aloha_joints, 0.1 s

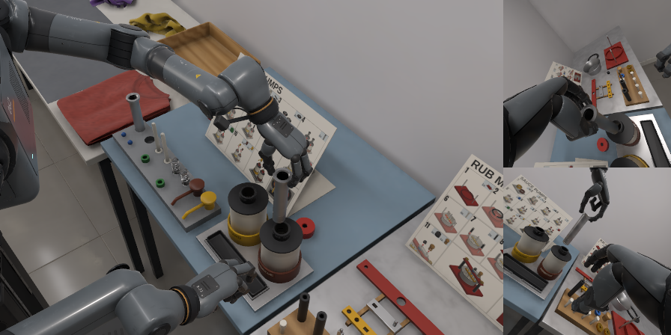R joints -44 52 7 136 48 -24 -3, 410 -336 1113, 35 13 -93, 87 31 37, 70, tips 17 3 124, 27 90 125, 6 90 125, -13 40 67. L joints 64 14 -57 84 49 -68 24, 586 -173 1210, -1 0 -100, -63 77 1, 33, tips 17 -21 123, 26 -71 125, 6 -70 124, -14 -43 56. Torso joints 899. Base. Camera 295 -784 1967, 23 63 -74, 94 -35 0
[1.124, 0.242, -0.990, 1.464, 0.851, -1.178, 0.417, 0.34, 0.017, -0.021, 0.123, 0.026, -0.071, 0.125, 0.006, -0.070, 0.124, -0.014, -0.043, 0.056, -0.775, 0.900, 0.131, 2.380, 0.839, -0.427, -0.048, 0.73, 0.017, 0.003, 0.124, 0.027, 0.090, 0.125, 0.006, 0.090, 0.125, -0.013, 0.040, 0.067, 0.899, 0.000, 0.000, 0.000]

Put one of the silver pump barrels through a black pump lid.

[1.125, 0.222, -1.000, 1.436, 0.841, -1.160, 0.417, 0.19, 0.019, -0.046, 0.116, 0.025, -0.057, 0.121, 0.006, -0.058, 0.120, -0.013, -0.043, 0.056, -0.776, 0.902, 0.132, 2.378, 0.843, -0.424, -0.049, 0.73, 0.017, 0.003, 0.124, 0.027, 0.090, 0.125, 0.006, 0.090, 0.125, -0.013, 0.040, 0.066, 0.899, 0.000, 0.000, 0.000]
